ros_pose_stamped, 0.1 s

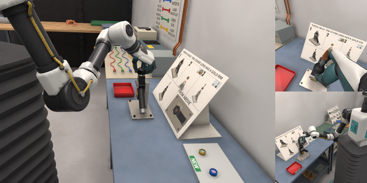R 474 -357 204, 32 19 -93, 52 -85 0, 33, tips 16 22 124, 25 70 125, 5 69 125, -10 41 57, -22 41 52. Base. Camera -329 -638 507, 84 31 -43, 37 -93 6
pose: {position: {x: 0.4736, y: -0.3570, z: 0.2043}, orientation: {x: -0.945, y: -0.266, z: -0.184, w: 0.050}}
gripper: {position: 0.0330}
thumb: {thumb_x: 0.0158, thumb_y: 0.0218, thumb_z: 0.1241}
index: {index_x: 0.0248, index_y: 0.0705, index_z: 0.1253}
middle: {middle_x: 0.0053, middle_y: 0.0691, middle_z: 0.1246}
ring: {ring_x: -0.0097, ring_y: 0.0406, ring_z: 0.0570}
little: {little_x: -0.0216, little_y: 0.0407, little_z: 0.0515}
base: {forward: 0.0000, left: 0.0000, turn_left: 0.000}

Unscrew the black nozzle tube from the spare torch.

pose: {position: {x: 0.4731, y: -0.3573, z: 0.2046}, orientation: {x: -0.873, y: -0.449, z: -0.170, w: 0.087}}
gripper: {position: 0.0183}
thumb: {thumb_x: 0.0185, thumb_y: 0.0553, thumb_z: 0.1121}
index: {index_x: 0.0222, index_y: 0.0528, index_z: 0.1204}
middle: {middle_x: 0.0052, middle_y: 0.0542, middle_z: 0.1188}
ring: {ring_x: -0.0098, ring_y: 0.0406, ring_z: 0.0569}
little: {little_x: -0.0212, little_y: 0.0406, little_z: 0.0515}
base: {forward: 0.0001, left: 0.0001, turn_left: 0.000}
